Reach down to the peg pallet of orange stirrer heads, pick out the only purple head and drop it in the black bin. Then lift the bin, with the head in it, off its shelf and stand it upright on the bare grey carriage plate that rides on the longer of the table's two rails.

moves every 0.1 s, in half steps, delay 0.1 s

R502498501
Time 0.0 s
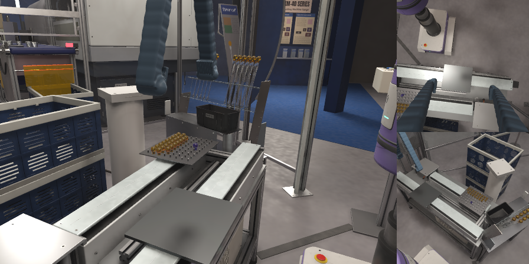C518 R493520379500600500457500410190e571342401

R501502511
R502508528500500500486
R505518556
R506528581500500500480
R506534595
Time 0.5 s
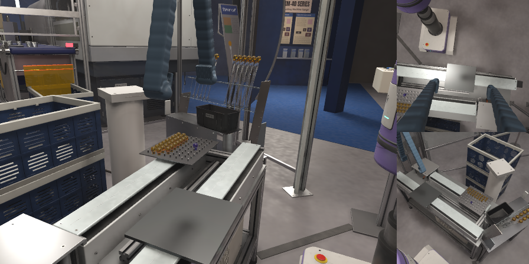C518 R494523387500600499457499410171e570343404

R506536600502500501476
R506536602502500501500
R506536602502500501476
R508538602
R508538602504500501477
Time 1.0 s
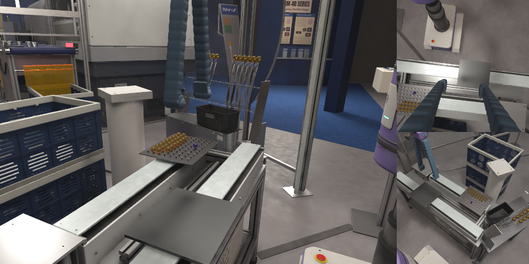C518 R495534415500600498457498410117e564345419

R506536602
R506536602504500499477
R506538602
R506538602504500501476
R508536600
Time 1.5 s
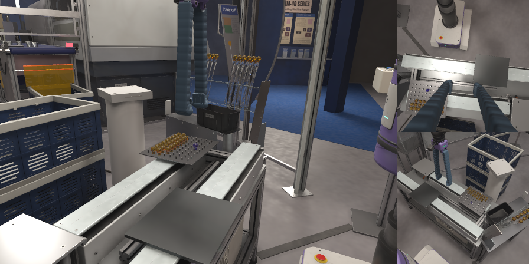C518 R496545444500600498457499410072e558351436

R506538600504500501476
R506542600
R505544599504500501495
R505546597
R506550593
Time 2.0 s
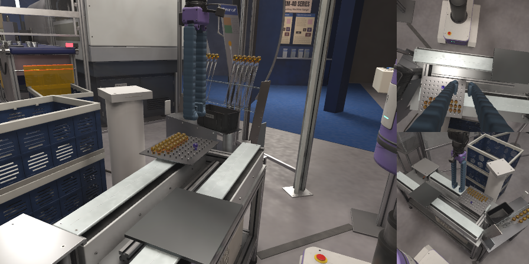C518 R498557471500600498457498410037e554360455

R507556592
R506562587
R504566572
R503568553
R503558532
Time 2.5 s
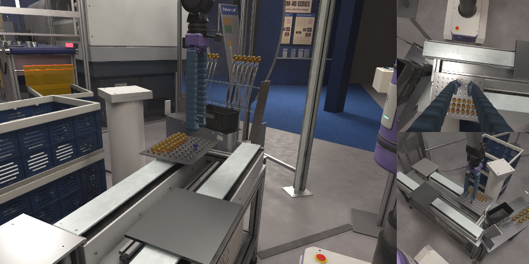C518 R499575494500600498457499410037e549374473

R502542513
R501522502
hold
hold
hold
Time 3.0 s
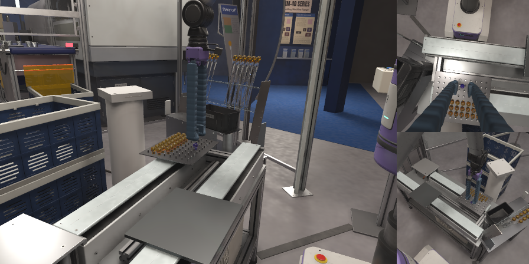C518 R499584497500600500457500410037e545383477

hold
hold
R502496499
R502494499
R502494499
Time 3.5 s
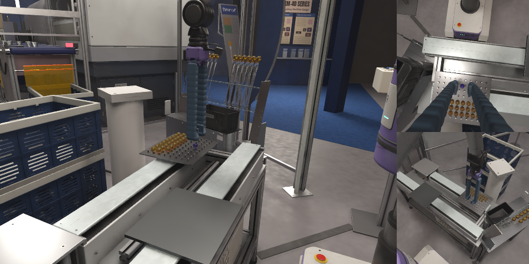C518 R499583497500600500457500410037e545382477

hold
hold
R501500498
R499514502
R498530506
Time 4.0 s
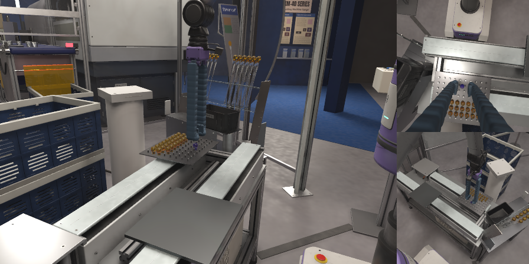C518 R499584497500600500457500410037e545382477

R499538504
R498534501
R500524500
R502516501
hold
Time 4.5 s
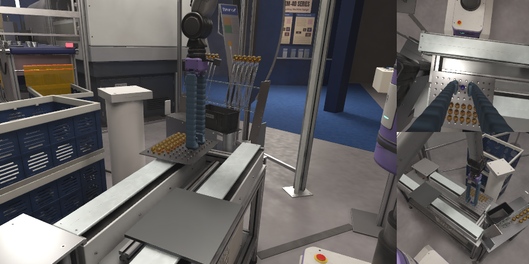C518 R499593498500600500457500410037e542390479

hold
hold
R500498500500500500476
hold
hold
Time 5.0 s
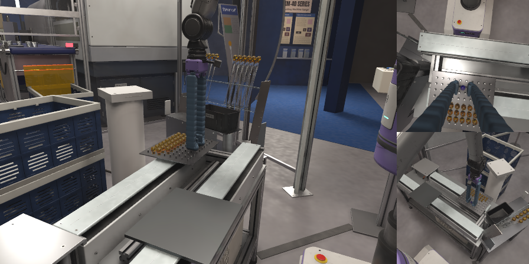C518 R499594498500600500457500410021e541391479

R502496499
hold
R501496498500500500492
hold
hold
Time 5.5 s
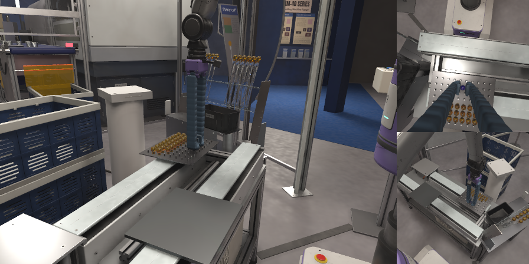C518 R499594498500600500457500410018e541391479

hold
R502474501
R502454501
R502448501
R500458500
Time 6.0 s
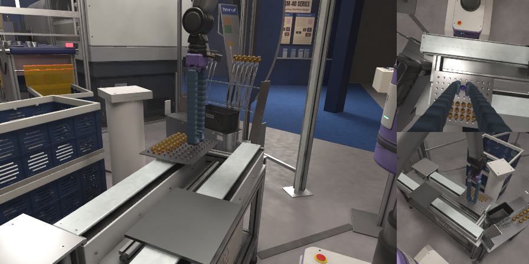C518 R499588498499600500457500410018e543387478

R500474500
hold
hold
hold
hold
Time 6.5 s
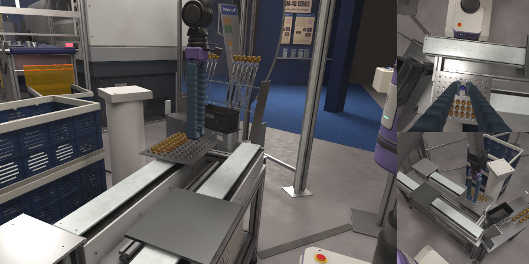C518 R499584498500600500457500410018e545383477

R504482507
R507464519
R515442534500502500500
R523430550500506500500
R529430565501512498500
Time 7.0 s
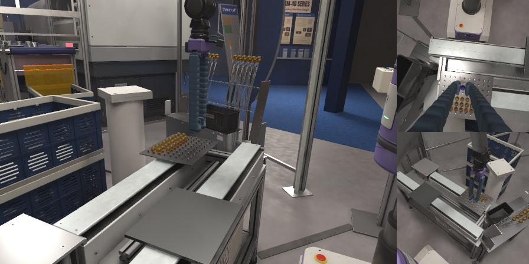C518 R501575503499600500456500410018e549377479

R534440577501516498500
R536454583501520498500
R538466590501524498500
R540476593501524498500
R540484593502524499500
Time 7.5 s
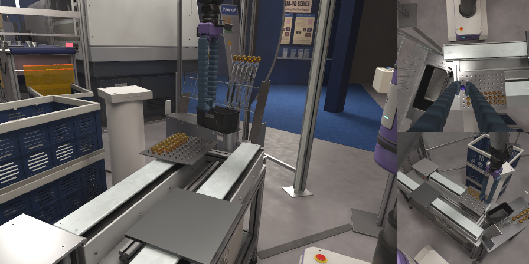C518 R511562526499600499441499420018e562369490

R539494595502522499500
R540502591502518499500
R535514581502512499500
R529520565504506499500
R519520543
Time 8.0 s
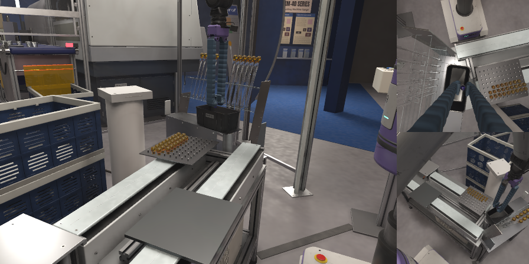C518 R521564550500600498428499430018e570373505

R512516524
R507508510
R503500503
hold
hold
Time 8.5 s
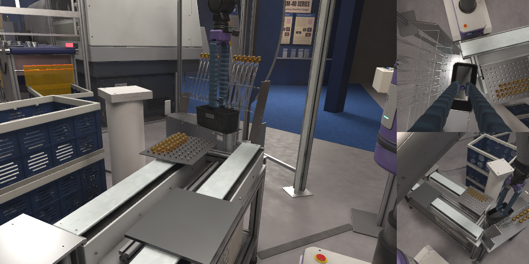C518 R523567555500600500428500431018e571376509

R500498500500502500520
hold
hold
hold
R501496498
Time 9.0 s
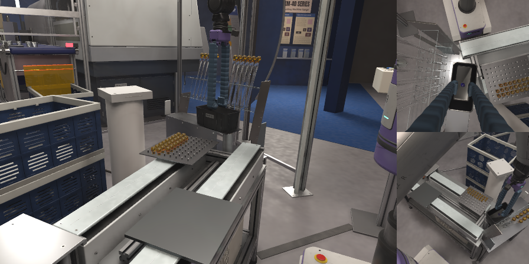C518 R523567555500600500427500431038e571376509

R493496490
R481494480
R473494471500498500500
R470494468
R474496474
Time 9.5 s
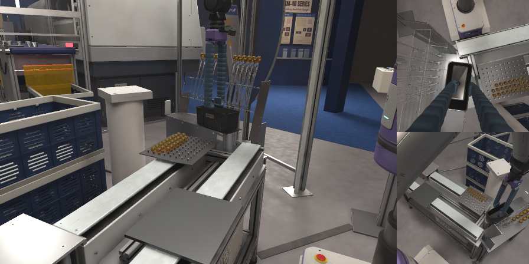C518 R518567550500600500428500431038e568376507

R482496482
R493496490
R499496496
hold
hold
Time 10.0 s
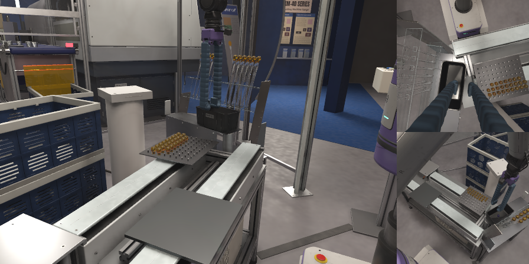C518 R515567547500600500428500431038e566376504

R502512499
R502526499
R502536501
R502536501
R502530499
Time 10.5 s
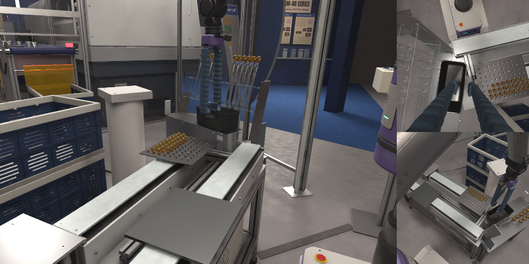C518 R515573547500600500428500431038e564380505

R501520498
hold
hold
R502496501
R502498501500500500462
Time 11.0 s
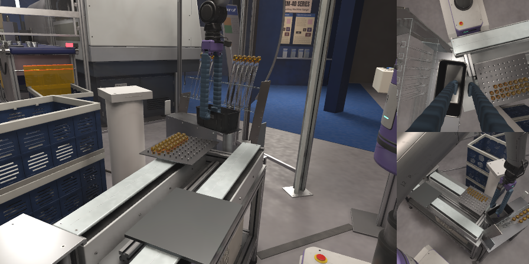C518 R515577547500600500428500431038e563384507

hold
R501496498
hold
hold
hold
R501474498
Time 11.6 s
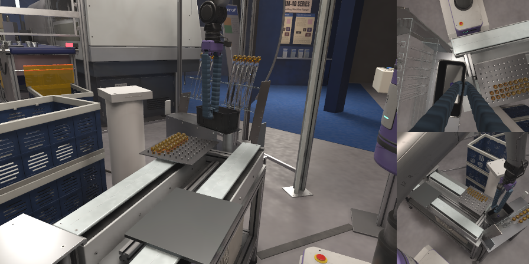C518 R515577547500600500428500431002e563384507

R499452498
R499446496
R497456497
R499476498
R500488500
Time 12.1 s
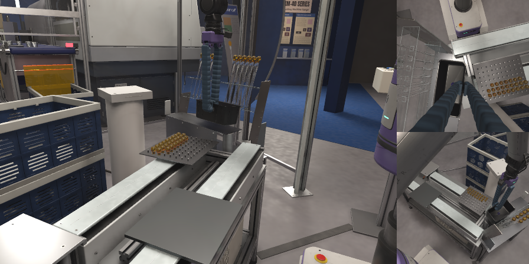C518 R514568546500600500428500431002e565377504

hold
hold
R499496481
R495496459
R488494432
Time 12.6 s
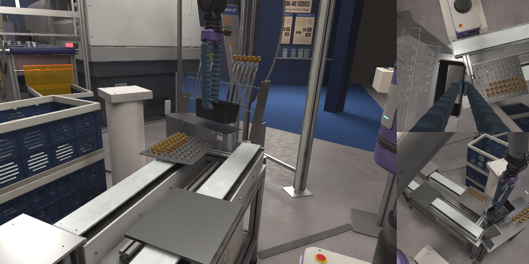C518 R514567545500600500428500431002e565377503

R484494412500502500500
R483494399500508500500
R481494393498514499500
R482494391498520499500
R482496391496524499500
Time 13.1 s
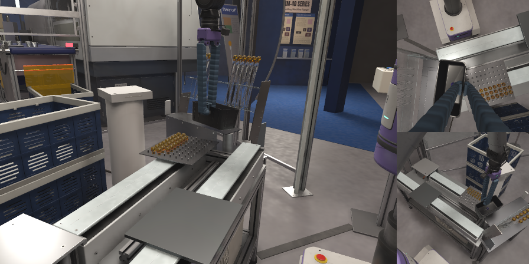C518 R509567521500600501424501435002e559371488

R482494391496528499500
R481494393498530501500
R481494393498532501500
R484494391498534499500
R482494391498534499500
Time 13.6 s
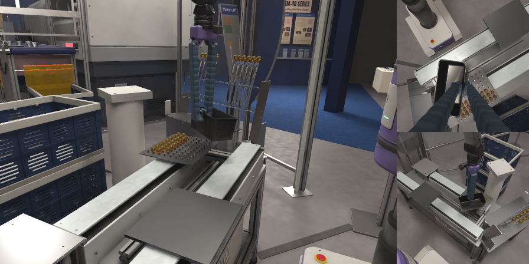C518 R503567491500600501409501458002e552367470

R482496391498534501500
R481494393496536501500
R481494393496538501500
R479494392498536499500
R479494392498536501500
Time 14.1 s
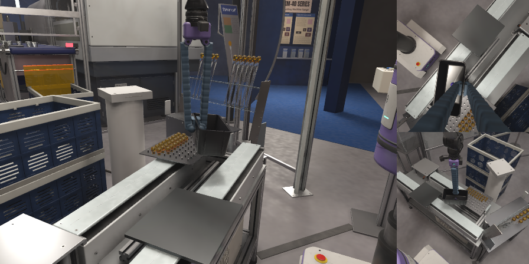C518 R498566461501600501400501491002e547366449

R481494393498534501500
R481496393498532501500
R482496391498532501500
R482496391498530501500
R482498391498526501500
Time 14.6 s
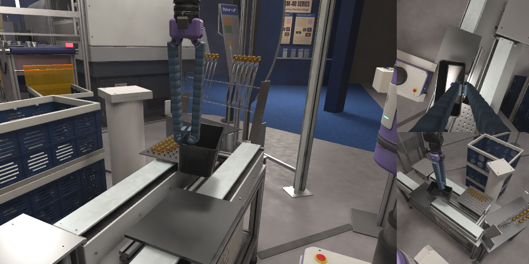C518 R492566431501600502403500523002e544367428

R481506393496522501500
R483518395496518499500
R483530401498512501500
R485544421498506501500
R492554448
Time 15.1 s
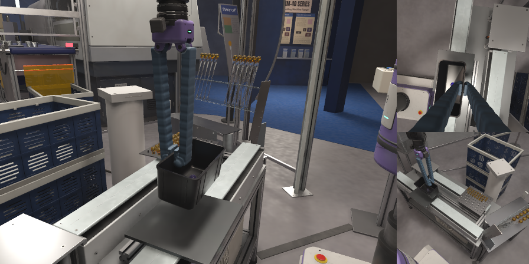C518 R487570402501600501409500542002e541373409

R495550474
R500540492
R502524499
R502514501
R502506501
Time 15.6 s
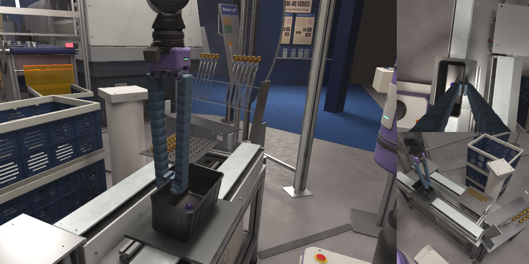C518 R485583395501600500410500543002e536383404

hold
R502498501
hold
hold
hold
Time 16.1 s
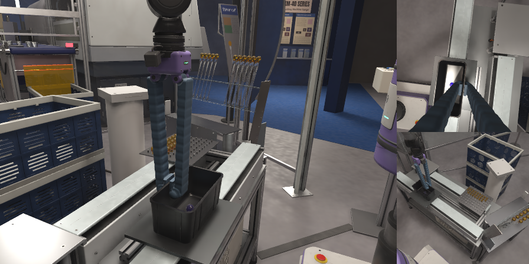C518 R485584395501600500410501543002e535384404

R500496500502500501538
hold
hold
hold
hold
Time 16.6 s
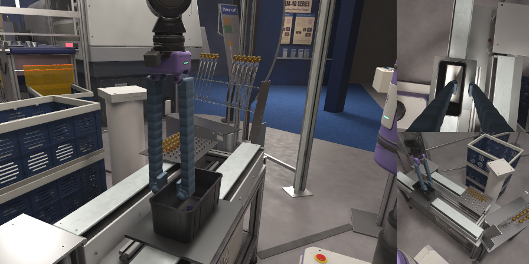C518 R485584395500600500410500543044e535384404

hold
R502486499
R502468499
R502440501
R502414501
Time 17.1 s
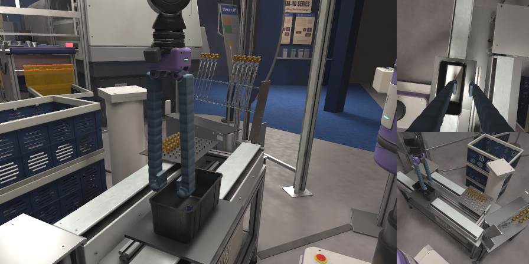C518 R485581395500600500410500543044e537382404

R500404500
R500410500
R500428500
R500448500
R501468498
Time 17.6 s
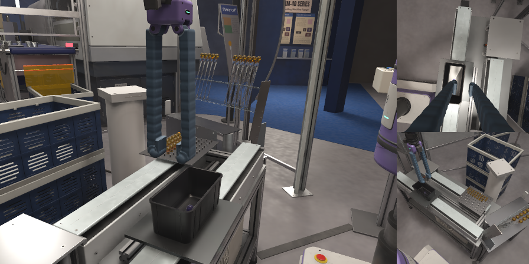C518 R485559395500600500410499543044e547366406

R501486498
hold
hold
hold
hold
